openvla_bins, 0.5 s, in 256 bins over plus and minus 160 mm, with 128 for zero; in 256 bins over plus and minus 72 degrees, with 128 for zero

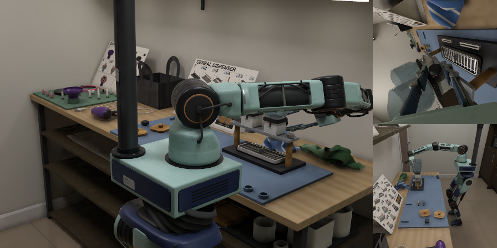R 364 -10 1706, -75 23 61, 27 96 -3, 40. Base. Camera 669, 1 -95 -30

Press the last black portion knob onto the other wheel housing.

138 125 120 128 128 128 80 128 128 128
